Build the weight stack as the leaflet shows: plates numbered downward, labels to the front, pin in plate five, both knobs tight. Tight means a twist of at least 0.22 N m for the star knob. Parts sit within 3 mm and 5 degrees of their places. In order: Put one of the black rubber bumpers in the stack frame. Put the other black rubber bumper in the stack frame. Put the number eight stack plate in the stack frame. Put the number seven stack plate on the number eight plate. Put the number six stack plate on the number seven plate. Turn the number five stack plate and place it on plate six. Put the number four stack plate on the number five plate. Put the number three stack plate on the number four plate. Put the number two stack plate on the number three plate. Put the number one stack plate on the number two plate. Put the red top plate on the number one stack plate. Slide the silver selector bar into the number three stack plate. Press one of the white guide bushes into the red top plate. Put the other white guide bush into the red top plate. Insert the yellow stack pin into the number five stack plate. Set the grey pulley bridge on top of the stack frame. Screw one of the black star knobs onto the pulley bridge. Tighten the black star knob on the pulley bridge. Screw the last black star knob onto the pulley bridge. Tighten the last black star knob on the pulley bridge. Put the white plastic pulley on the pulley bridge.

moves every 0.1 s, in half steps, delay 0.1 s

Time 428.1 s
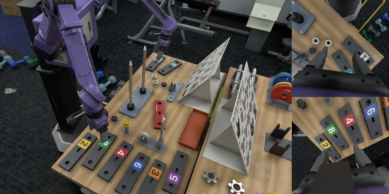C544 R462684386501600501572500430076e432570438 L527687543475597498493500600073e475584558

R493554527500462500500
R494554526500464500500
R493558525500468500500
R495560519500472500500
R496564514500480500500
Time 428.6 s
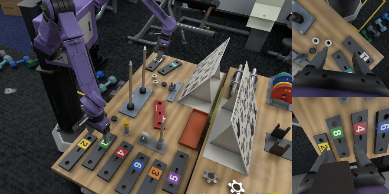C544 R460697391500600501588500453076e433574432 L527687543475597498493500600073e475584558

R498566508
R499562503499496498500e524536470
R500554500
R500542500
R500528500
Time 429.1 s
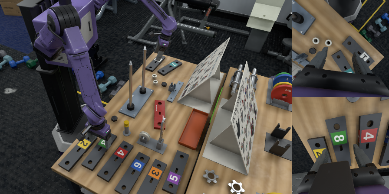C544 R460709392500600501590500457076e437580427 L527687543475597498493500600073e475584558

R500514500
hold
hold
hold
R499502498500500500493
hold
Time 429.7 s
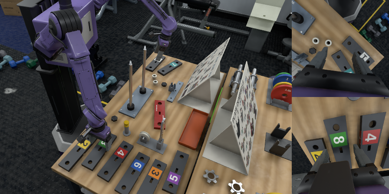C544 R460712392501600501590500457072e439583425 L527687543475597498493500600073e475584558

R497506495
R495506491
R492510491500498500500
R495514491
R496520493
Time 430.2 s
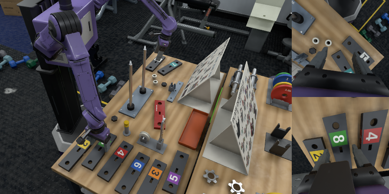C544 R459713391501600501590500457069e438584423 L527687543475597498493500600073e475584558

R498522497
R499522498
R500520500
R500516500
R500510500
